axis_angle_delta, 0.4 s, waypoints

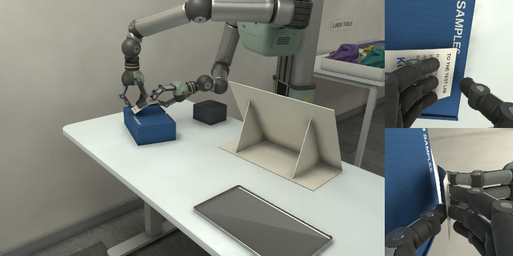R 546 -18 887, 97 7 -22, 22 -1 97, 0, tips 0 -9 147, 23 11 147, 0 6 145, -23 11 147. L 642 -9 878, 0 0 -100, 100 9 0, 23, tips 0 21 145, 23 -19 147, 0 -20 147, -23 -20 147. Base. Camera 837 1413 1361, -28 -88 -38, -95 30 2

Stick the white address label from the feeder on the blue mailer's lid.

right position: 0.1 0.1 -1.0; rotation: 0.38 0.90 0.20 0.1; thumb: 0.0 0.3 -0.1; index: 0.0 0.0 0.0; middle: 0.0 -0.6 -0.3; ring: 0.0 0.0 0.0
left position: -0.4 0.1 -1.3; gripper: 2.4; thumb: 0.0 0.0 0.0; index: 0.0 0.0 0.0; middle: 0.0 0.0 0.0; ring: 0.0 0.0 0.0
base: 0.0 0.0 0.0
